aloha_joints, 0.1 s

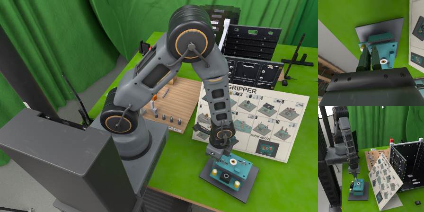R joints 71 33 133 -1 14 -147, 162 -301 131, 0 0 -100, 97 -24 0, 8. Torso joints 592. Base. Camera -291 -300 851, 63 31 -71, 37 -93 -7
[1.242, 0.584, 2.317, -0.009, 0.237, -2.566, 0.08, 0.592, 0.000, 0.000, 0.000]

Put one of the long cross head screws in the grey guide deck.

[1.242, 0.632, 2.306, -0.011, 0.200, -2.564, 0.00, 0.592, 0.000, 0.000, 0.000]
